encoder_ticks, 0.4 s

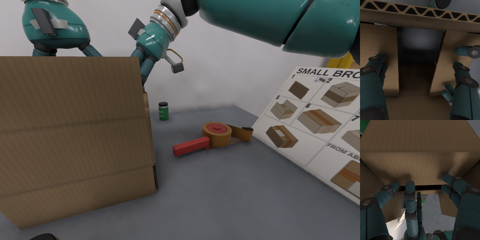R joints 79 16 -40 67 91 -86 -141, 477 127 1008, -22 60 -76, -94 -33 1, 85, tips 0 -51 145, 12 50 146, -12 51 147. L joints 85 65 -65 101 -83 89 -17, 471 205 1003, 2 -9 -100, 31 -95 9, 126, tips 0 75 145, 12 -74 147, -12 -74 147. Torso joints 483. Base. Head 0 26. Camera 200 0 1070, 90 0 -44, 0 -100 0
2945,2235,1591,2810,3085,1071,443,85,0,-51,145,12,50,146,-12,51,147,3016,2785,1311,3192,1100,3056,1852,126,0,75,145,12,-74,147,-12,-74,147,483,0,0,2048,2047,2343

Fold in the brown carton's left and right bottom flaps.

2955,2307,1639,2905,3095,1049,451,86,0,-51,145,12,52,146,-12,51,147,3030,2741,1277,3163,1067,3090,1863,126,0,75,146,12,-70,148,-12,-69,149,483,0,0,2048,2047,2343
